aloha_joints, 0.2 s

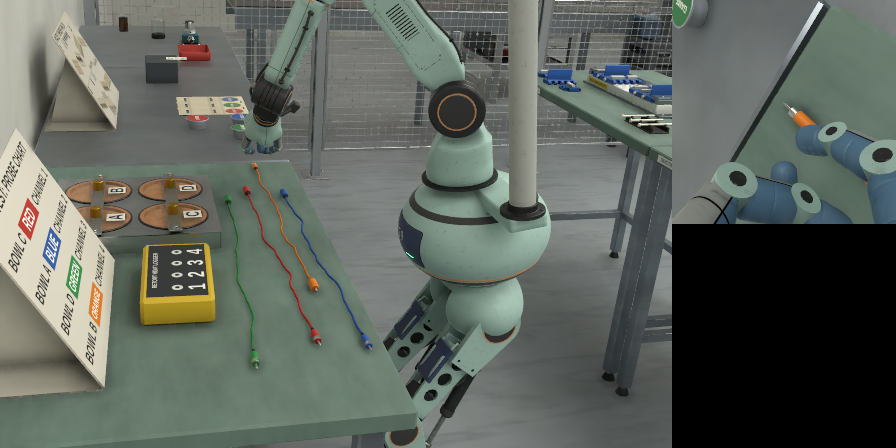R joints 22 25 125 -88 38 -31, 345 -328 72, 1 -71 -70, 0 70 -71, 26, tips 0 29 102, 15 8 147, -15 8 147. Torso joints 266. Base. Camera 641 1574 689, -24 -89 -39, -97 24 5
[0.385, 0.437, 2.185, -1.535, 0.669, -0.543, 0.18, 0.000, 0.029, 0.102, 0.015, 0.008, 0.147, -0.015, 0.008, 0.147, 0.266, 0.000, 0.000, 0.000]

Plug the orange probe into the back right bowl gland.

[0.410, 0.513, 2.169, -1.649, 0.654, -0.439, 0.18, 0.000, 0.028, 0.101, 0.015, 0.009, 0.147, -0.015, 0.009, 0.147, 0.266, 0.000, 0.000, 0.000]
